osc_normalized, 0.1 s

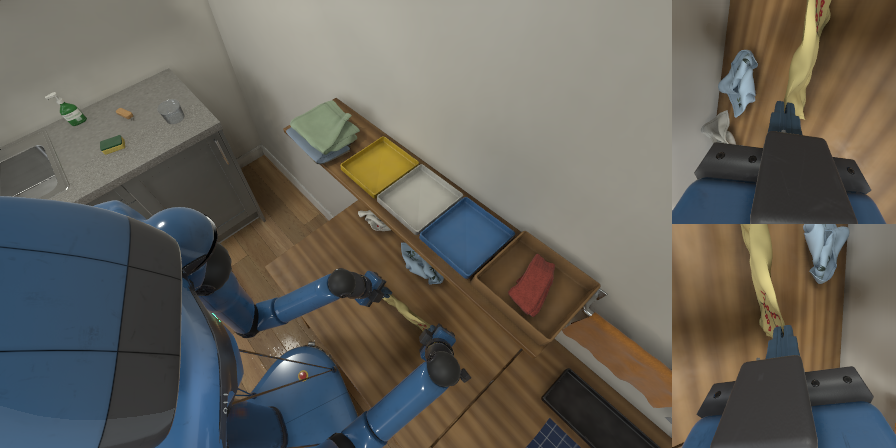R 550 -32 121, 35 48 -80, 78 33 54, 2. L 481 135 121, 59 -8 -80, -77 -33 -54, 3. Base. Camera 260 -185 1138, 15 52 -84, 91 -41 -9

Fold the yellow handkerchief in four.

[-0.035, -0.020, -0.039, 0.014, -0.035, -0.001, 0.95, -0.037, -0.014, -0.045, 0.002, -0.031, 0.007, 0.88, 0.000, 0.000, 0.000]
